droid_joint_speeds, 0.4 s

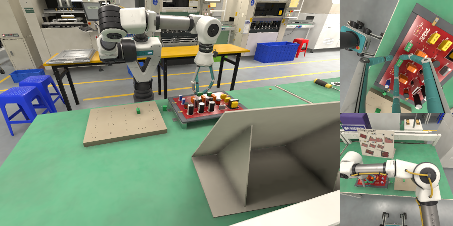R joints 138 -2 -94 91 124 -85 94, 529 200 40, -12 1 -99, 99 -7 -12, 23, tips 0 -17 200, 16 9 200, -16 9 200. Torso joints 112. Base. Camera 1229 -176 398, -81 26 -53, 30 95 0

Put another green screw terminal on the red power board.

[-0.01, 0.00, -0.01, 0.01, -0.01, 0.01, 0.00, 0.95, 0.000, 0.000, 0.000, 0.000, 0.000, 0.000, 0.003, -0.003, 0.000, 0.000, 0.000, 0.000, 0.000]
